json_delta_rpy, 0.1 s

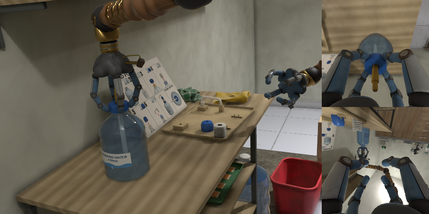R 323 -59 165, 28 96 3, -76 20 62, 60, tips 0 -40 179, 40 0 179, 0 39 179, -40 0 179. L 661 502 253, 0 0 -100, -78 62 0, 59, tips 0 40 179, 40 0 178, 0 -38 179, -39 0 178. Camera -125 1329 615, 56 -76 -32, -82 -56 -10

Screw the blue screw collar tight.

{"right": {"grip": 0.30}, "left": {"position": {"x": 0.0, "y": -0.1, "z": 0.0}, "rotation": {"roll": 0.0, "pitch": 0.0, "yaw": -6.6}, "grip": 0.23}}
